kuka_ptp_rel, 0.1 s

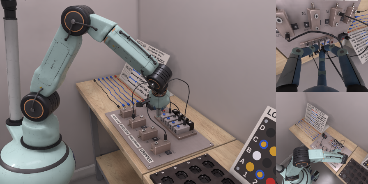R joints 45 17 107 46 61 -120, 405 -221 160, 36 41 -84, 56 63 54, 16, tips 0 -19 147, 14 8 149, -10 6 151. Torso joints 255. Camera -279 -1015 755, 53 73 -44, 81 -59 -2

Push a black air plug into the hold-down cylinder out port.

PTP_REL {A1 -0.09, A2 0.77, A3 1.26, A4 1.62, A5 -1.00, A6 -1.88}
GRIP(1.4)
